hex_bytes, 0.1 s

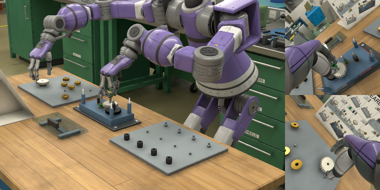R -408 600 1872, -1 100 -1, -51 -1 -86, 67, tips 15 5 125, 24 87 126, 7 88 126, -10 40 66. L -106 569 1572, -2 100 -1, 83 3 55, 8, tips 15 -34 124, 24 -57 126, 7 -57 125, -10 -44 55. Base. Camera 662, 0 34 94, 100 -1 0

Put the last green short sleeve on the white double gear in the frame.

8008008008008008004C68008008008008008008008008008008008008057FB846800800800FFF800800800800800800800800800800800800800800800
